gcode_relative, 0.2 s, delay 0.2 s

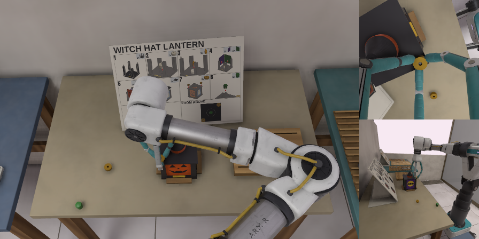R 483 -170 131, 0 0 -100, -57 82 0, 18, tips 0 -14 199, 16 8 199, -12 7 198. Base. Camera 8 -271 1048, 55 4 -83, 1 -100 -4

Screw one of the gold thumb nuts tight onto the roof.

G91 G1 X0.0 Y0.0 Z0.0 A0.0 B0.0 C-25.5 S3.0
